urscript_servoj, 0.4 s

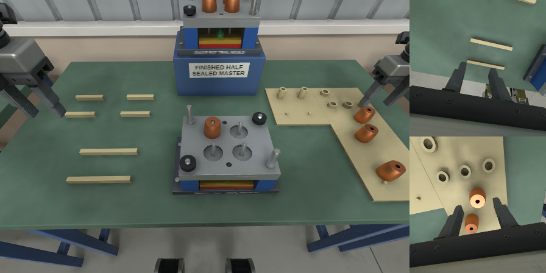R joints 97 57 -109 60 -80 81 1, 511 -473 73, 0 0 -100, 2 -100 0, 56. L joints 129 68 -120 118 -75 90 45, 370 300 173, 0 0 -100, 0 -100 0, 43. Torso joints 382. Base. Head 0 52. Camera 115 0 420, 62 0 -79, 0 -100 0
servoj([1.6990, 1.0001, -1.9017, 1.0540, -1.3957, 1.4145, 0.0124]) # right
rq_move(124) # right
servoj([2.2474, 1.1944, -2.0943, 2.0519, -1.3080, 1.5632, 0.7904]) # left
rq_move(156) # left
set_torso([0.382])
set_base([0.000, 0.000, 0.0000])
set_head([0.0011, 0.9067])

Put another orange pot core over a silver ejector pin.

servoj([1.6736, 0.9985, -1.9027, 1.0548, -1.3982, 1.3868, 0.0155]) # right
servoj([2.2470, 1.1933, -2.0942, 2.0512, -1.3076, 1.5631, 0.7905]) # left
set_head([0.0000, 0.9059])
